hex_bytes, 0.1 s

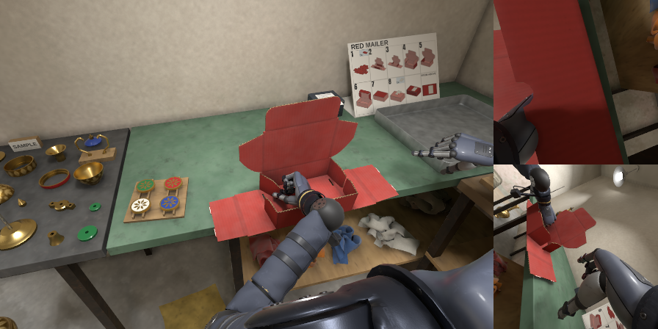R 483 494 606, -42 70 57, -83 -55 6, 71, tips 15 -12 123, 15 104 124, 6 44 74, -10 39 64, -22 39 60. L 65 576 586, -75 48 45, -49 3 -87, 0, tips 13 -40 124, 17 -51 125, 6 -45 62, -10 -43 56, -22 -42 51. Base. Camera 1444, -3 62 78, 100 4 0

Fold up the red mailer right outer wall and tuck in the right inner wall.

8C97BF8238527947F041D800800800800800800800800800800800800800800800800800800800800800FF7800800800800800800800800800800800800800800800800800800
